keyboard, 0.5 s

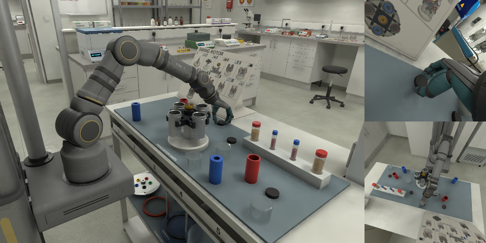R 168 441 965, 0 100 0, 99 0 16, 29, tips 13 19 104, 18 62 105, 3 61 104. Base. Camera 462, 0 42 91, 100 -1 0

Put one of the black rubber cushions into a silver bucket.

> a8 r61 s4 x15 thumb 0 1 0 index -1 -2 -1 middle 0 -1 0
